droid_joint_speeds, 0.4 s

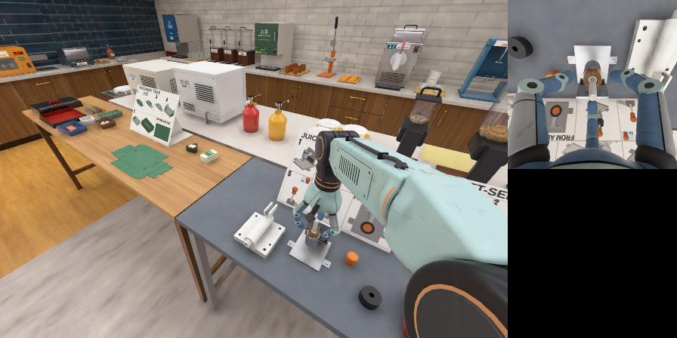R joints -43 35 62 -7 75 -24, 438 409 146, 0 0 -100, 36 93 0, 59, tips 0 -38 146, 33 19 146, -32 19 146. Torso joints 208. Base. Camera 39 270 622, 58 56 -59, 69 -72 0

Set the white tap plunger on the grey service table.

[0.00, 0.01, 0.01, 0.00, -0.02, 0.00, 0.58, 0.000, 0.000, 0.000, 0.000, 0.000, 0.000, 0.000, 0.000, 0.000, 0.000, 0.000, 0.000, 0.000]
